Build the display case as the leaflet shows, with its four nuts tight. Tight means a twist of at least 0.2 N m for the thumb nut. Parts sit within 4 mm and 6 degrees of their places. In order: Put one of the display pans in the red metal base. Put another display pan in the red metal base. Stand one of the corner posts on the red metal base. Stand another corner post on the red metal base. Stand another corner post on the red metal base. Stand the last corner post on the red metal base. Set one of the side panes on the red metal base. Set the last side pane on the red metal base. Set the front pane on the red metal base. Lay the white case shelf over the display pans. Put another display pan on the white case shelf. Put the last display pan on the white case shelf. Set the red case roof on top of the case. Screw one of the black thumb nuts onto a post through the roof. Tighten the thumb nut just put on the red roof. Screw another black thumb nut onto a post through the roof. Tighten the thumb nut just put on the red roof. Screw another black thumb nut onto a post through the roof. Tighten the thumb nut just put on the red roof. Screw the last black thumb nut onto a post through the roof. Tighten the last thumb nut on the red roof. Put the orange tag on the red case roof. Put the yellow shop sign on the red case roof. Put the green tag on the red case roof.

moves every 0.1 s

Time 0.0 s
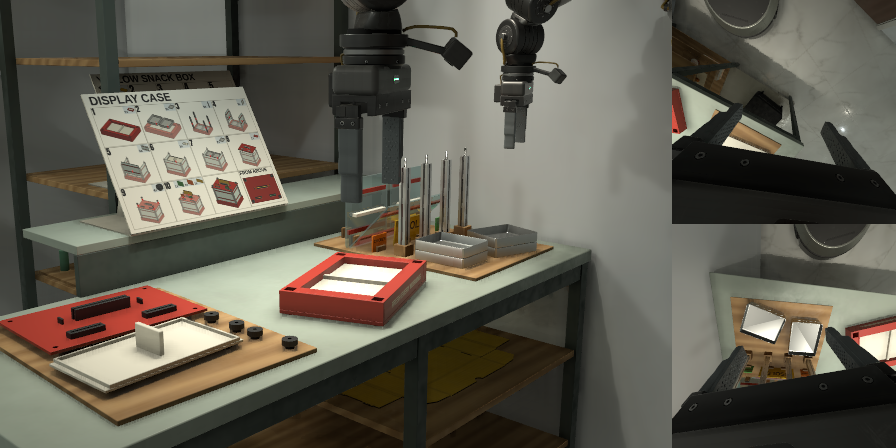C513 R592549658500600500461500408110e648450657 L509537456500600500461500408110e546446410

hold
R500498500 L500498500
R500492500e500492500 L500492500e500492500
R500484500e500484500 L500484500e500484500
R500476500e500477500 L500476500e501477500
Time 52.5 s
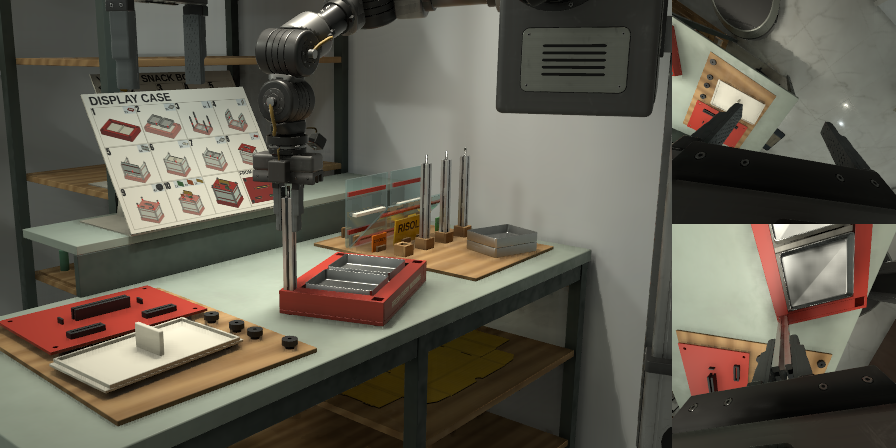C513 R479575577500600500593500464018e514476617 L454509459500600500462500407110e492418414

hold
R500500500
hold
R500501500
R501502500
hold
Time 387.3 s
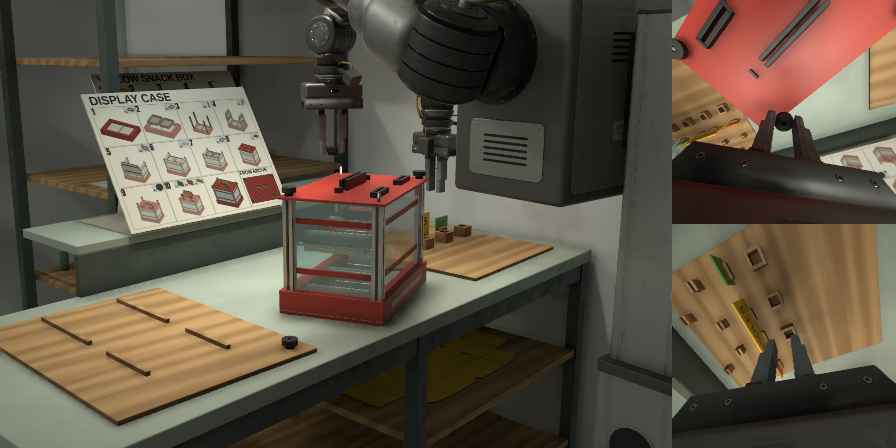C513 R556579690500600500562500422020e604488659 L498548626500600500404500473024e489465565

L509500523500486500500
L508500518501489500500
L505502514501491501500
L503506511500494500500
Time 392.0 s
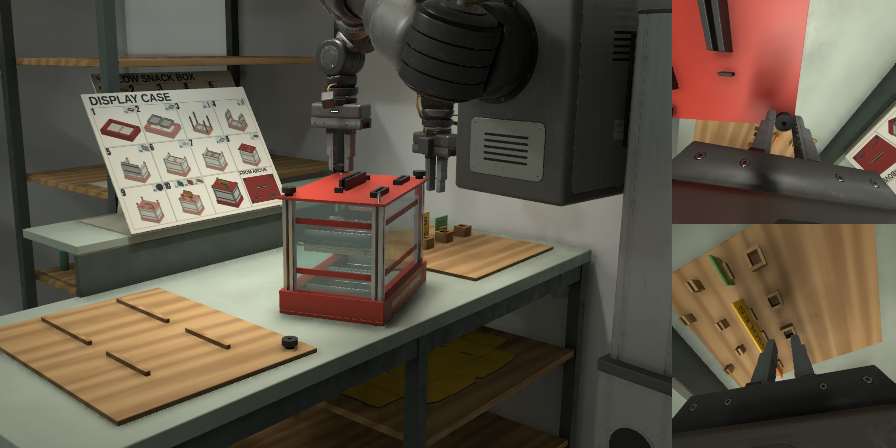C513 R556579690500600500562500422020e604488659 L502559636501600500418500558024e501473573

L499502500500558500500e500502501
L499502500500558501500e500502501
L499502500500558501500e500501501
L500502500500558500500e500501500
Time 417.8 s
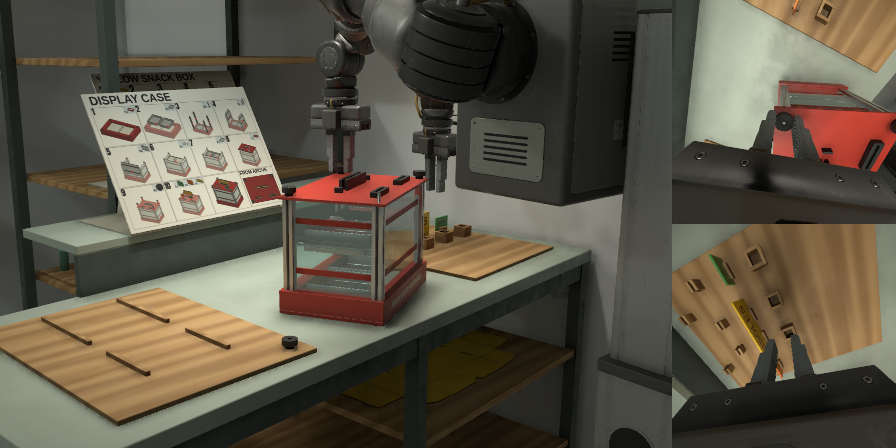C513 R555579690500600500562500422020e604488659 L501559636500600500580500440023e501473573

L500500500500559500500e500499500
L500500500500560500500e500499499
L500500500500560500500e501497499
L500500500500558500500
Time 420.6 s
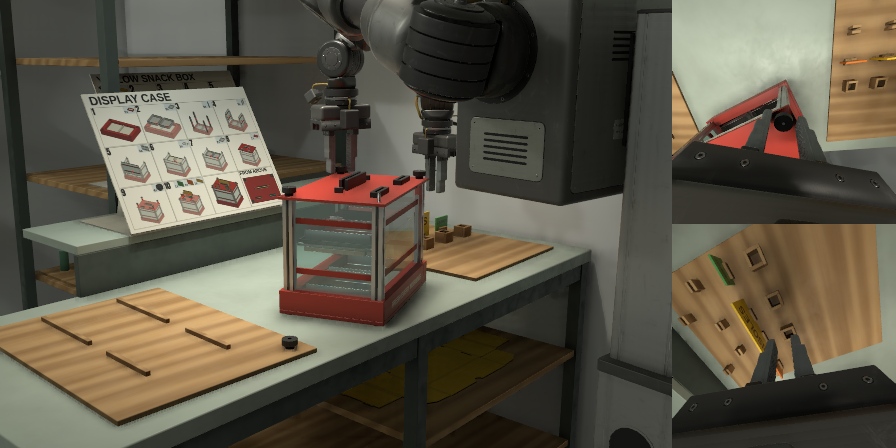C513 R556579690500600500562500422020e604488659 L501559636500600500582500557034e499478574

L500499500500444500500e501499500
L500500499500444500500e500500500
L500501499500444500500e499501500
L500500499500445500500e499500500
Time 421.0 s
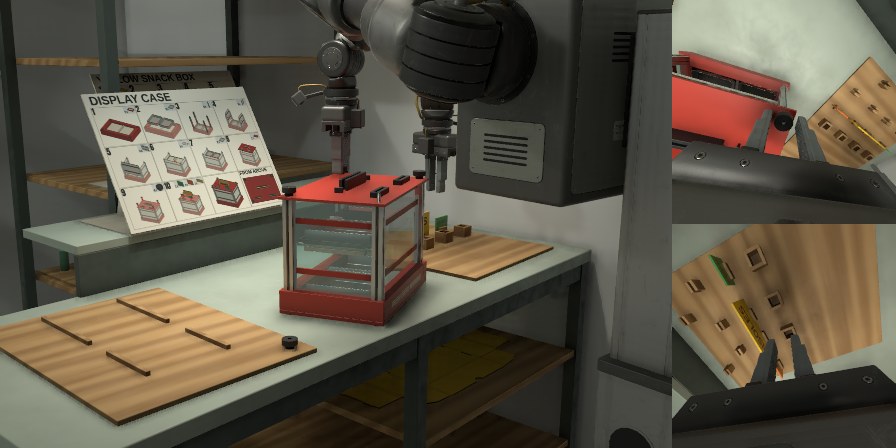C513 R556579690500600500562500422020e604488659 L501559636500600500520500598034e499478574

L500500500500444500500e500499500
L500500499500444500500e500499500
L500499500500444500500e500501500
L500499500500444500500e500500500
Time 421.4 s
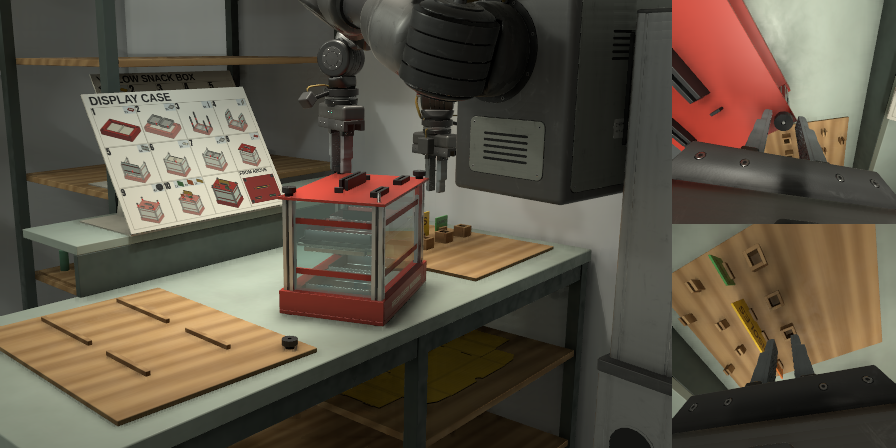C513 R556579690500600500562500422020e604488659 L501559636500600500455500589034e499478574

L500500500500447499500e501500500
L500500500500455499500e501500500
L499499500500467500500e500499500
L500499500500481500500e500498500
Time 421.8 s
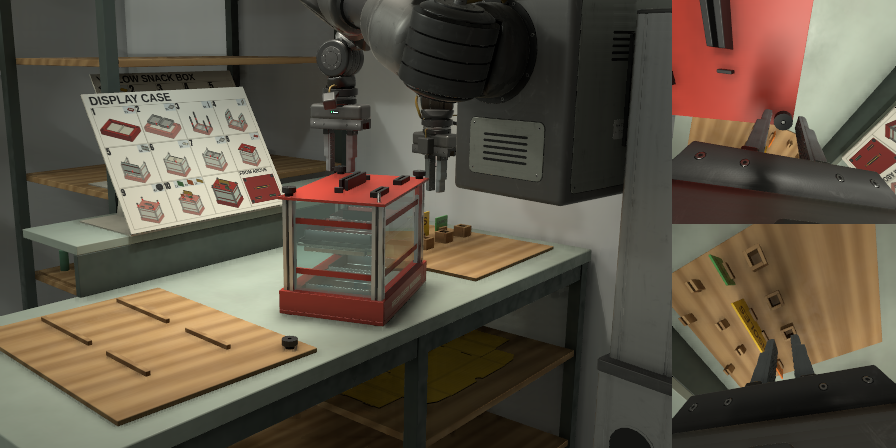C513 R556579690500600500562500422020e604488659 L501559636500600500410500543034e499478574

hold
hold
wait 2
L500500499500500500466
hold
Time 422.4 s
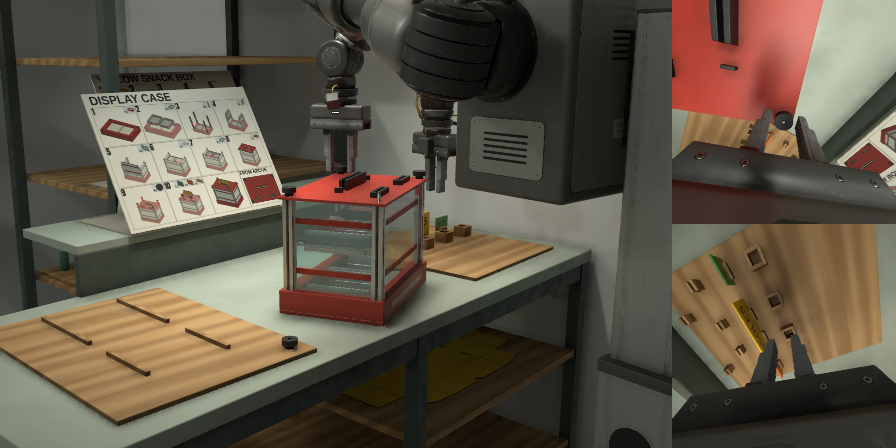C513 R556579690500600500562500422020e604488659 L501559636500600500408500540034e499477574

hold
hold
hold
hold
L499500500500505500500
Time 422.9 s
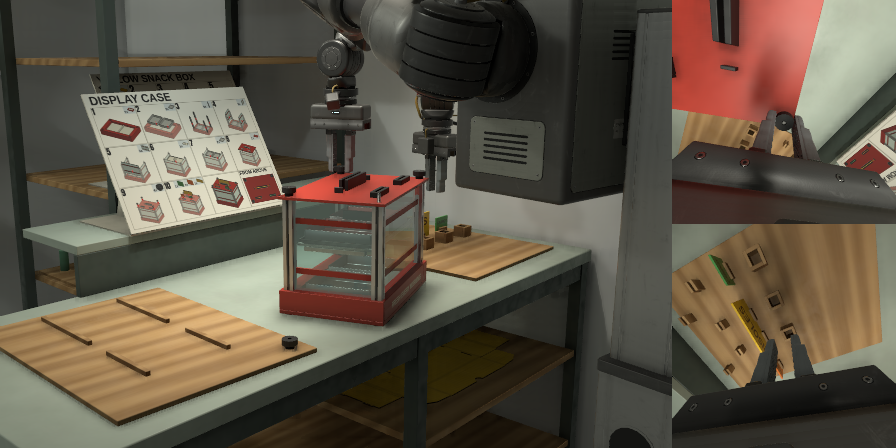C513 R556579690500600500562500422020e604488659 L501559636500600500408500540023e499477574

L499500500500512500500
L500500500500519500500
L500500500500523500500
L499500500500530500500
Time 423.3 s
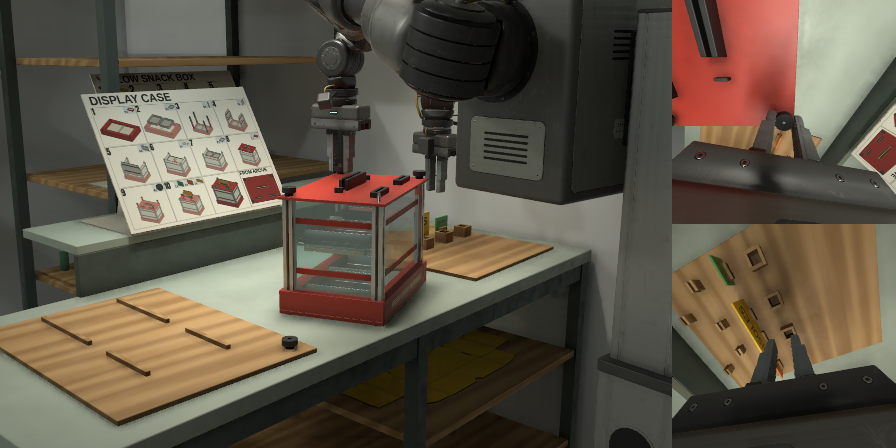C513 R556579690500600500562500422020e604488659 L501559636500600500420500560023e500476574

L499501500500540500500
L499501500500548501500
L499501500500552501500e502495499
L499501500500552500500e501498499
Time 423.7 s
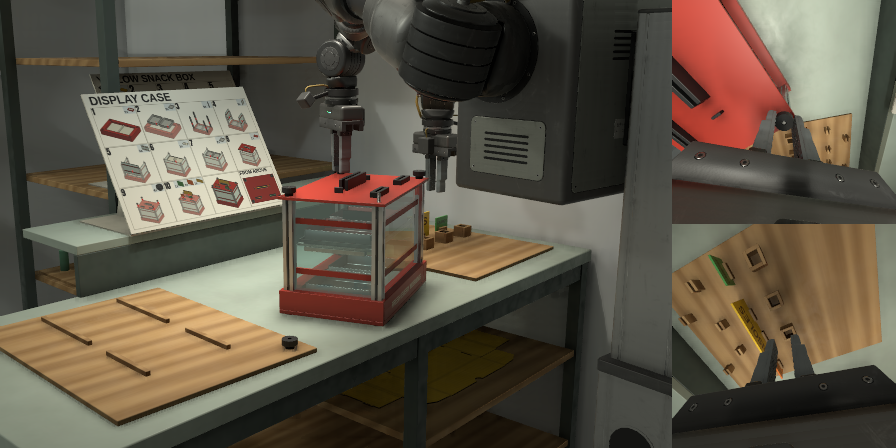C513 R556579690500600500562500422020e604488659 L501559636500600500469500595023e500473573

L499501500500551500500e499500499
L499501500500552500500e500500500
L499501500500552500500e500501500
L499501500500552500500e500501500
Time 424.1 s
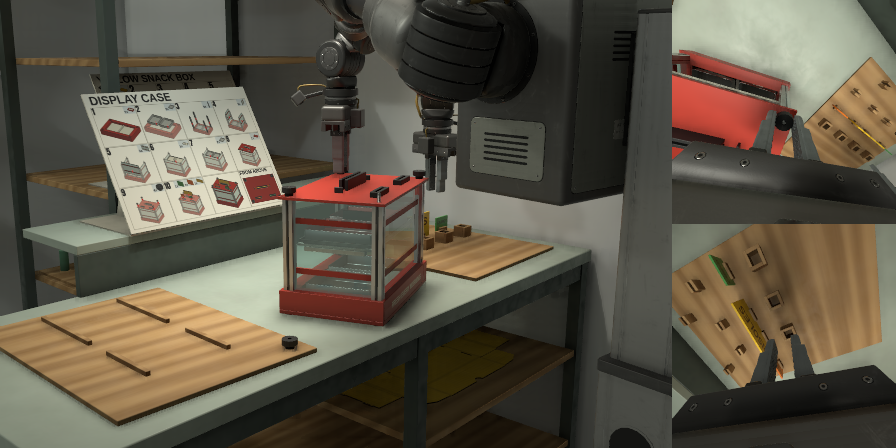C513 R556579690500600500562500422020e604488659 L501559636500600500537500593023e500473573

L499500501500552500500e500500500
L499500501500547500500e500500500
L499501501501538500500e500499500
L499501501501529500500e500499499
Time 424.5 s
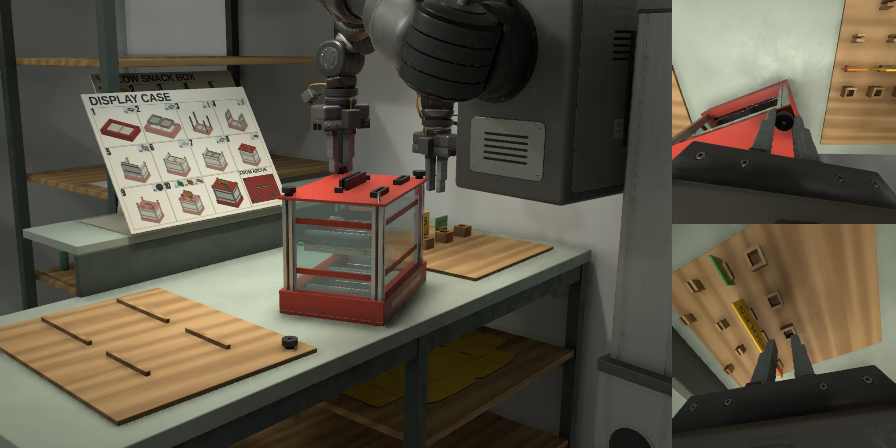C513 R556579690500600500562500422020e604488659 L501559636501600500584500554024e501473573

L500501500500523500500e499500500
L500501499500521501500
L500501499500520501500
L500500499500520500500e500502500
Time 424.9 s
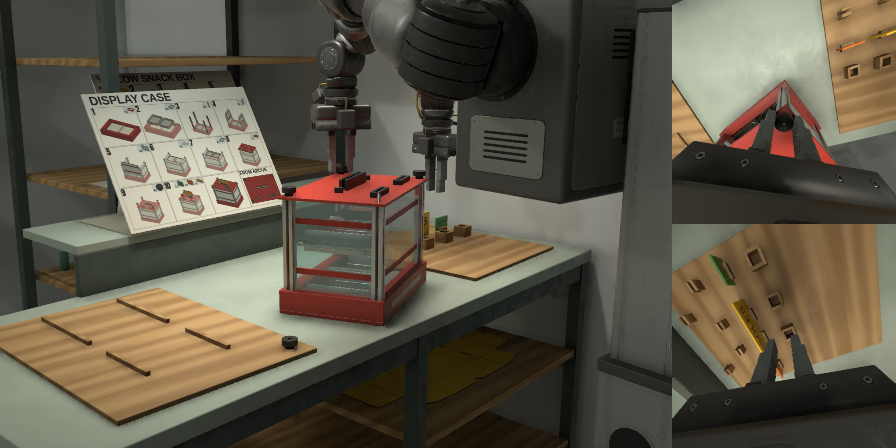C513 R556579690500600500562500422020e604488659 L501559636500600500595500530024e500472573

L500500500500519500500e500504500
L500500500500519500500e500502500
L500500500500519500500e500501501
L500500499500519500500
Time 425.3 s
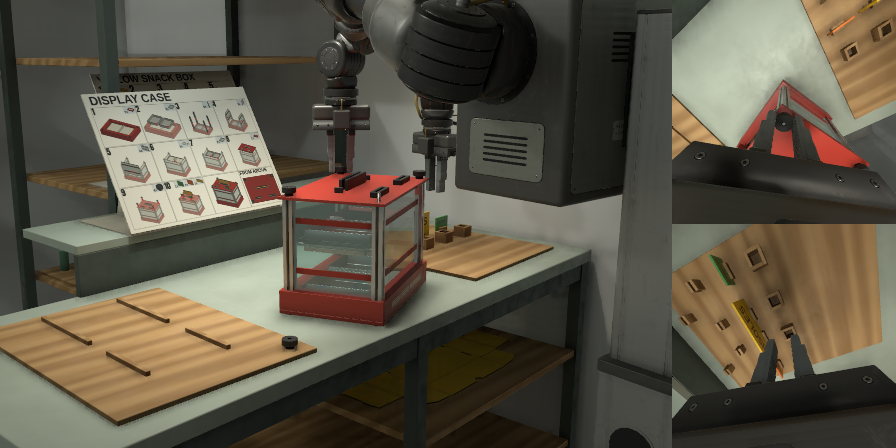C513 R556579690500600500562500422020e604488659 L501559636500600500600500500023e500473573

L500500499500519500500
L500500499500519500500
L500500499500520500500e500501500
L499500499500516500500e499503500
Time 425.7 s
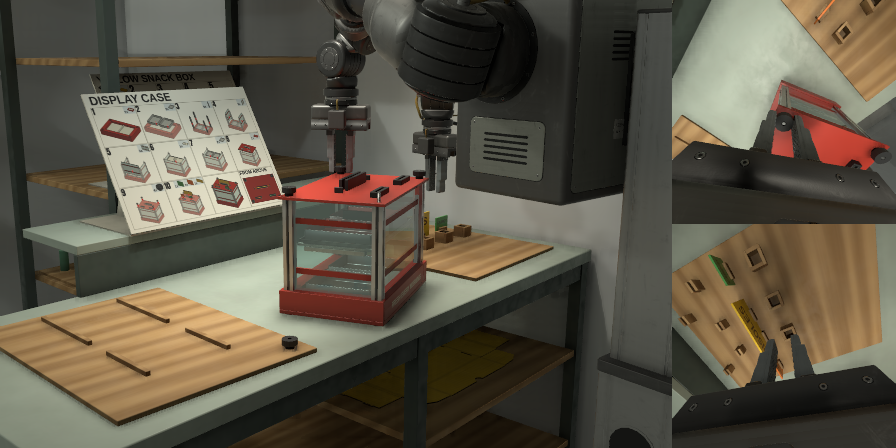C513 R556579690500600500562500422020e604488659 L501559636500600500597500476023e500472573

L499500499500509500500
hold
hold
L500500499500509500500
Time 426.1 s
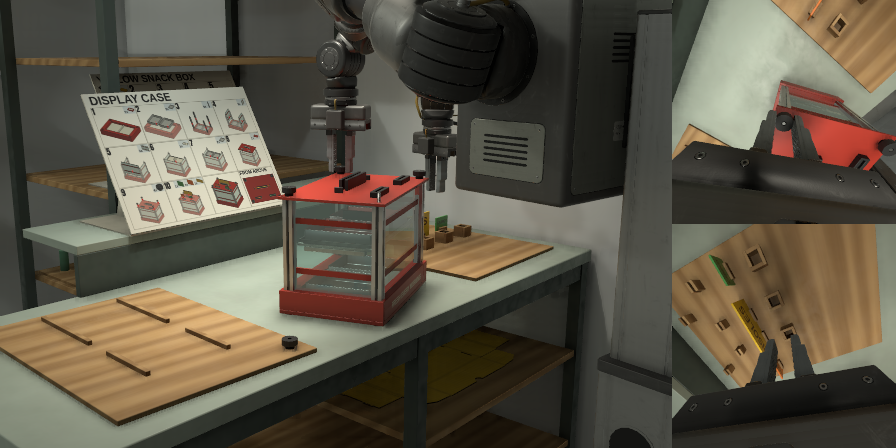C513 R556579690500600500562500422020e604488659 L501559636500600500595500469023e500473573

L500500499500516500500
L500500500500520500500e501501501
L500500500500519500500e500502501
L500500500500513500500
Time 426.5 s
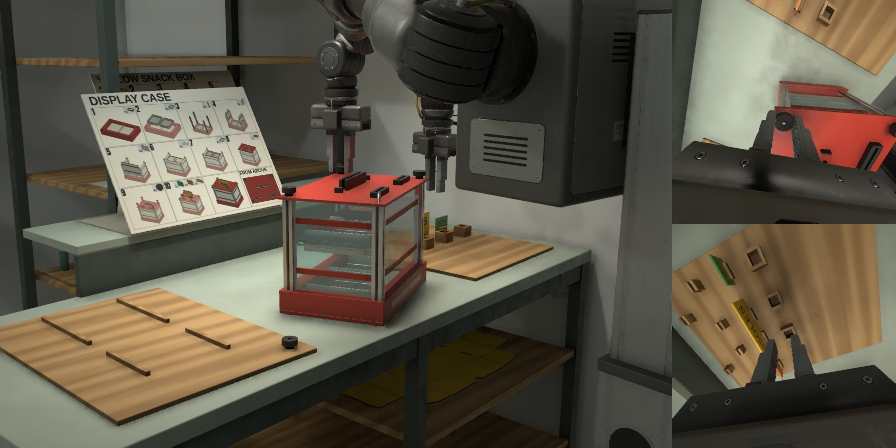C513 R556579690500600500562500422020e604488659 L501559636500600500587500451023e500473573

hold
hold
hold
L499500500500501500514
L499500500500500500510
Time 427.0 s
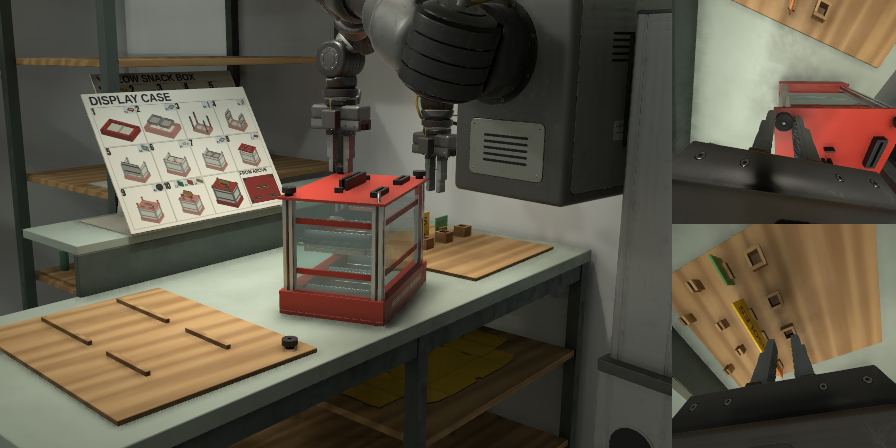C513 R556579690500600500562500422020e604488659 L501559636500600500583500445024e500473573

hold
L500500499
hold
hold
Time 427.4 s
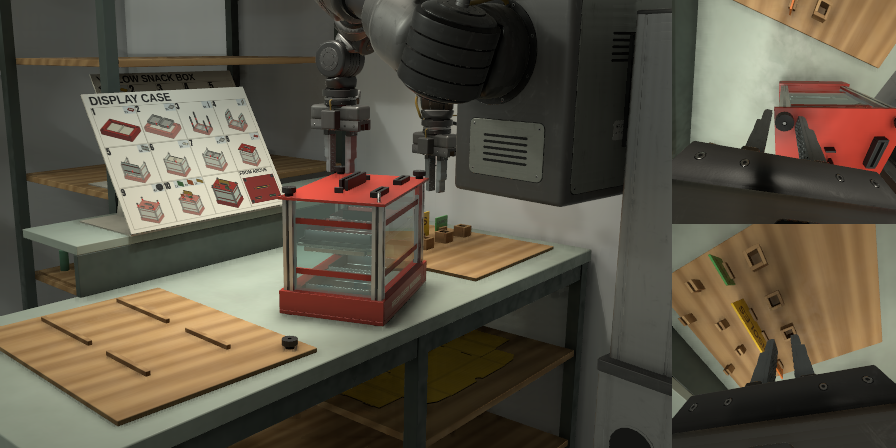C513 R556579690500600500562500422020e604488659 L501559636500600500583500445034e500473573

hold
L500494501
L499488501
L499481500
L499478499
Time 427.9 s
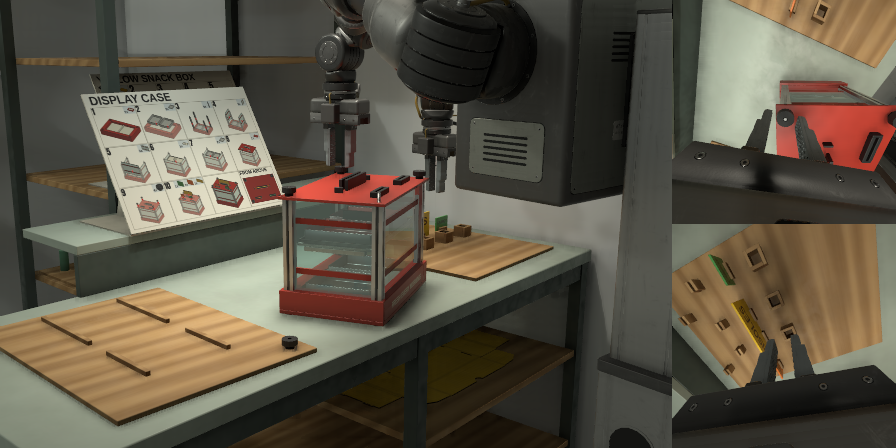C513 R556579690500600500562500422020e604488659 L501555636500600500583500445034e501470573

L498480496500499500500
L495485492500497500500
L492492485499495500500
L489496479500493500504
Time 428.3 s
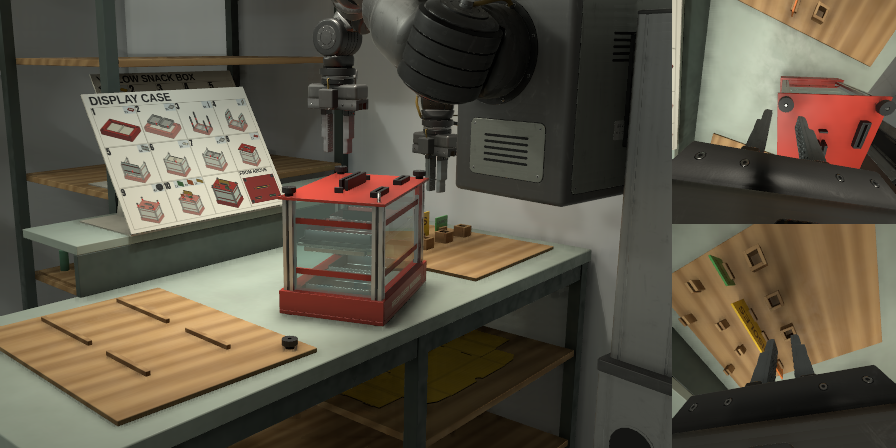C513 R556579690500600500562500422020e604488659 L499549633500600500585500448034e499465570

L487499472500490500500
L485499467500487500500
L482499461500485500500
L480500456500484500500
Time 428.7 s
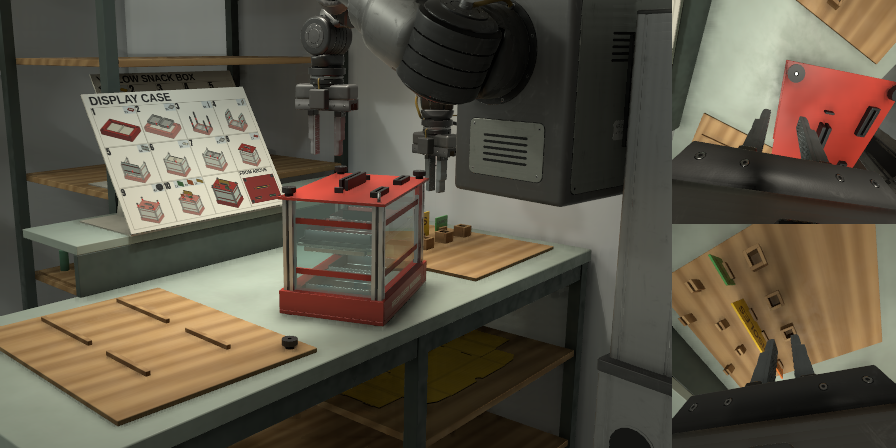C513 R556579690500600500562500422020e604488659 L493549621500600500593501462038e484462560

L478499454500484499500
L477498455499483499500
L476498457499483500500
L477500458499483500500
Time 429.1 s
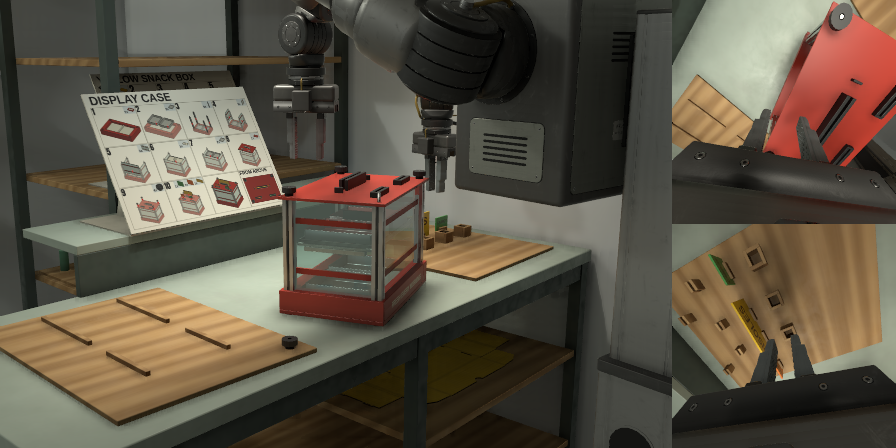C513 R555579690500600500562500422020e604488659 L484548603500600500599500484038e468460546

L479501457500483500500
L479500456500483500500
L479499456499483500500e476498460
L480499458499483499504e480498461
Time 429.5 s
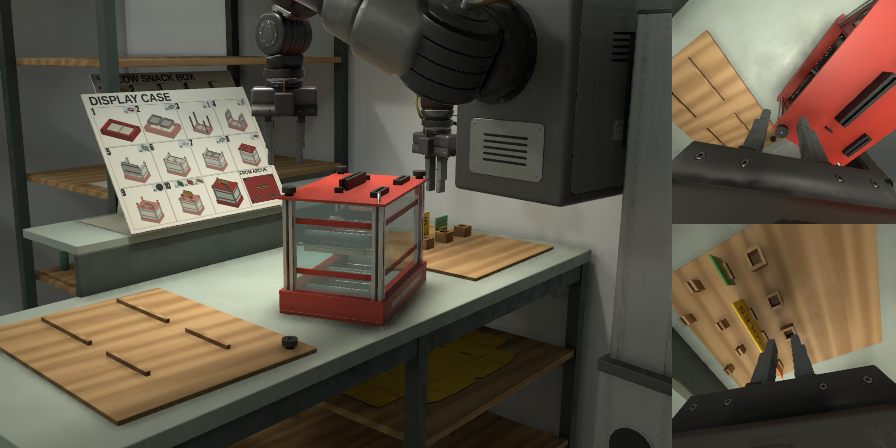C513 R556579690500600500562500422020e604488659 L476548586500600501600500508038e457461530

L480499457499483499500e480500459
L479501456500483500500e481503457
L478501458500484500500
L479502460500485500500
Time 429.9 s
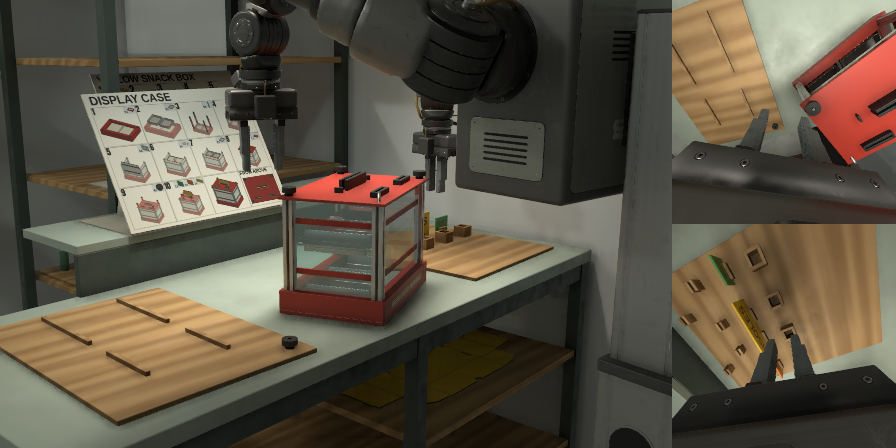C513 R556579690500600500562500422020e604488659 L467549569500600501595500530042e449461513

L481502464499486500500e490502464
L485503467499486500500e496496468
L490505471499486500503e497497473
L495509474500486500500e495504476
